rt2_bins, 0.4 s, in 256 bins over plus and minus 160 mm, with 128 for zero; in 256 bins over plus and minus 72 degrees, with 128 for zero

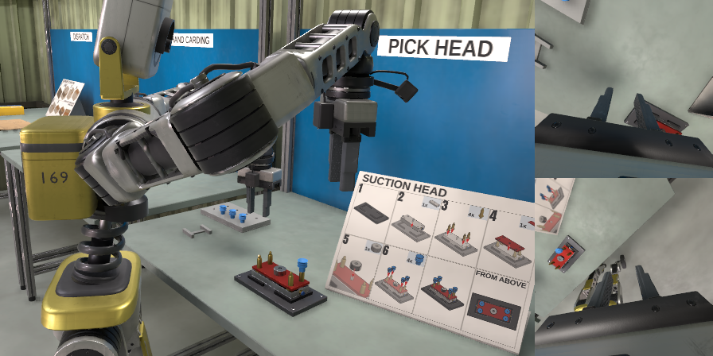R 379 -278 373, 0 0 -100, 0 -100 0, 40. L 356 267 128, 0 0 -100, 73 -68 0, 38. Base. Camera 133 -929 563, 19 94 -27, 98 -19 3

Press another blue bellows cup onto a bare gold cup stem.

0 128 128 128 128 128 128 161 111 201 128 128 128 139 167 128 128 128
